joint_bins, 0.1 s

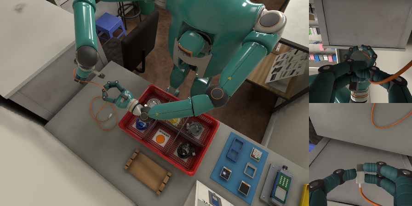R joints 98 61 -92 87 80 -102 29, 509 -370 1009, -3 -55 -83, 96 21 -17, 10, tips 0 -15 129, 12 12 130, -12 13 130. L joints 76 12 -78 50 18 43 -36, 510 -242 1009, 0 -99 14, 100 0 1, 0, tips 0 1 125, 12 3 128, -12 3 128. Torso joints 487. Base. Camera 707 174 1620, -37 -26 -89, -56 83 -1

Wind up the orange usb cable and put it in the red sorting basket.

123 128 133 127 113 149 134 0 128 128 128 128 128 128 128 128 128 127 126 128 125 128 130 128 0 128 128 128 128 128 128 128 128 128 129 128 128 128
